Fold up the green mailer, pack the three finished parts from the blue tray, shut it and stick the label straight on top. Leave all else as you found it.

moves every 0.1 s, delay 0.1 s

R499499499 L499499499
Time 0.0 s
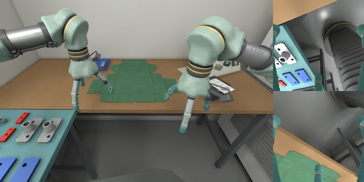C538 R546585328500600500401500484142t500418647i571541647m429541647e611547314 L458584349500600500599500516142t500582647i571459647m429459647e407530301

B503499498
B511497493
R500499500 B523493485
L501501502 B533489478
B541487473
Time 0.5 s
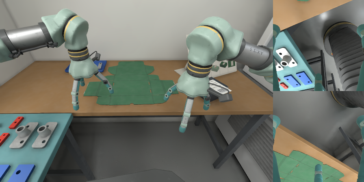C538 R546584329500600501401500484142t500418647i571541647m429541647e610548316 L458583351500600500599500516142t500582647i571459647m429459647e407531300

B545485471
B547485469
B545485470
B541487473
B533489478
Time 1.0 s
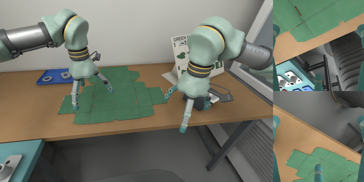C538 R546585328500600500401500484142t500418647i571541647m429541647e610547312 L458584349500600500599500516142t500582647i571459647m429459647e406530297

B524492484
B513496492
hold
hold
hold
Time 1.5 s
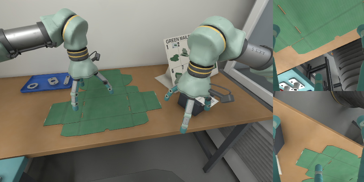C538 R545585327500600500401500484142t500418647i571541647m429541647e611547313 L458583348500600500599500516142t500582647i571459647m429459647e407530300

hold
hold
hold
hold
hold
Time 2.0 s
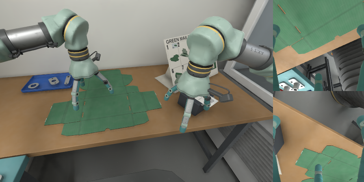C538 R546585328500600500401500484142t500418647i571541647m429541647e611548314 L458584349500600500599500516142t500582647i571459647m429459647e407530300

hold
hold
hold
R494498509503494500500 L492497506502492497500
R486496520506488499500t500502500i499500500m501500500 L484494515503483493500t500496500i497502500m503502500
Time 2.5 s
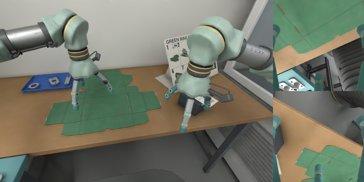C538 R545585329500600501402500483142t500418647i571541647m429541647e610547314 L458583350500600500598500518142t500582647i571459647m429459647e407531301

R475492537510478499500t500504501i494497502m505497502 L471490528506468487500t500495502i493504503m507504503
R466489552513470499500t500502500i498499500m502499500 L462489538508457483500t500497500i498501500m502501500
R460488562516464499500t500504501i495497502m506497502 L456490545510450480500t500497501i496502502m504502502
R458488567517462499500t500502499i500500499m500500499 L454493548510447479500t500490502i487507503m513507503
R458490568518462499500t500503501i496498501m504498501 L454498549511446478500t500497499i498501499m502501499
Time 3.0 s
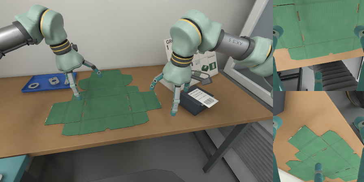C538 R532581350497598517417507445137t500423647i566538648m434538648e599542321 L444580366519597517570475567132t500575648i564463649m436463649e398538297

R458492567518461499500t500511502i486492503m514492503 L454502550511445479500
R459496568519461499500t500501500i500499500m501499500 L454507549511445479500t500501498i504498497m496498497
R460499569519461499500t500506501i493496502m507496502 L455510548511447479500t500498499i500500498m500500498
R462504568519461499500t500497498i505503497m494503497 L462510540509455482500t500496500i498502499m502502499
R462508567518462499500t500501500i499500500m500500499 L472508530507466486500t500495501i495503501m505503501
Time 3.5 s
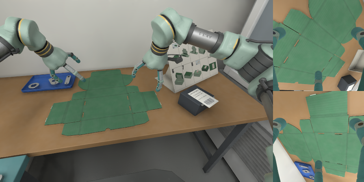C538 R515580379484592536458527413122t500429648i559534650m441534649e586543327 L426583387522585547495453588126t500571647i562464647m438464647e392551294

R462510566518462499500t500510501i488493501m512493501 L485504517505480492500t500491501i490506502m510506502
R463510564518463499500t500502499i500500498m500500498 L494501507503490497500t500499501i497501501m503501501
R469508553516468500500m498501498 Lt500498501i494503501m506503501
R476506540513476500500t500502499i501500499m500500499 Lt500505499i505497498m495497498
R486504523508485501500t500498499i504502498m497502498
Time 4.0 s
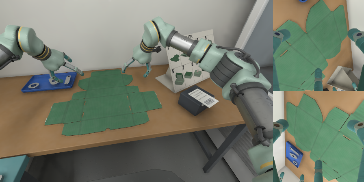C538 R500584404465584543503547412119t500432647i559534647m441534647e571550331 L422584392519582554476450583113t500567648i555468648m445468648e392554294

Ri502501499m498501499
hold
R500499500501500500500
hold
hold
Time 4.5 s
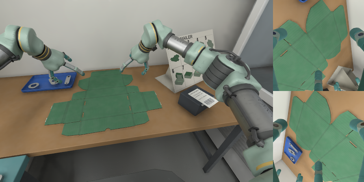C538 R498585407462582543509550414123t500430646i560535647m440535647e569551332 L422584392519582554476450583123t500570647i560465646m440465646e391554294

R501498498
hold
hold
hold
hold
hold
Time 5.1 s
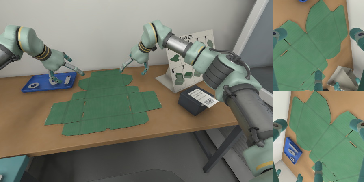C538 R498584407463582544509550414123t500430646i560535647m440535646e569551332 L422584392519582554476450583123t500570647i560465646m440465646e392554294

R501497498 L501497498
hold
hold
L501498498
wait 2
R501500498 L501500499
R501506498e496510501 L501506499e505511504
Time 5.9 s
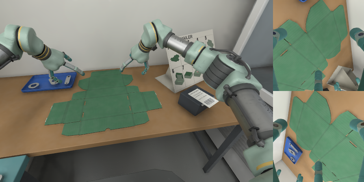C538 R498584407463582544508550414123t500430646i560535647m440535646e569550332 L422584392519582554476450583123t500570647i560465646m440465646e391553294

R501515498e496519501 L501515499e505520504
R501525499e495527501 L501525499e504528503
R500531499e496532501 L501531499e503531502
R500527499e495528500 L501528499e503528502
R500527498e496529501 L501527498e503529502
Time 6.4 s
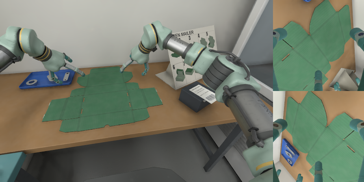C538 R498586407463582543509550414123t500430646i560535647m440535646e569551332 L422585392519582554476450584123t500570647i560465646m440465646e392554294

R501526498e496529501 L501525498e503529503
R501524498e496527501 L501523498e504526503
R501519499e495523501 L501519499e504523503
R501511499e495517500 L501511499e504517503
hold
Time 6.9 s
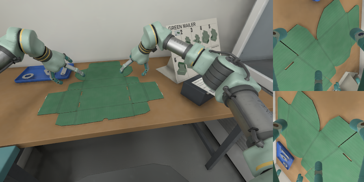C538 R498585407463582544509550414123t500430646i560535647m440535646e569552332 L422585392519582554476450583123t500570647i560465646m440465646e392555294

hold
R500498498
hold
hold
L500500499
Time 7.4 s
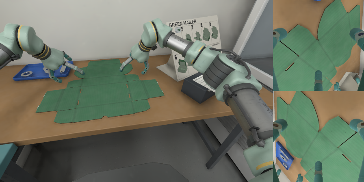C538 R498583407463582544508550414123t500430646i560535647m440535646e569550332 L422583392519582554476450583123t500570647i560465646m440465646e392554295

R501501499 L501501499
R501504498 L502505497
R502509497 L503510496
R502511496 L503513496
R501513496500499501500 L503514496
